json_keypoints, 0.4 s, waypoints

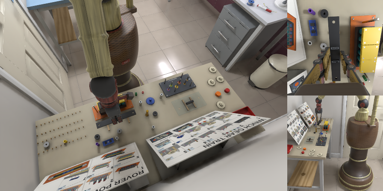R 539 -252 91, 1 -1 -100, -98 22 -1, 27. Base. Camera 812 -298 774, -38 29 -88, 57 82 2
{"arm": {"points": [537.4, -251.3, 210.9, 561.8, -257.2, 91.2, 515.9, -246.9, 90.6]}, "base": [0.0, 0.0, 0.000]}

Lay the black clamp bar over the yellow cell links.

{"arm": {"points": [498.9, -242.9, 251.9, 508.8, -245.0, 132.0, 489.2, -240.9, 131.9]}, "base": [0.0, 0.1, 0.000]}
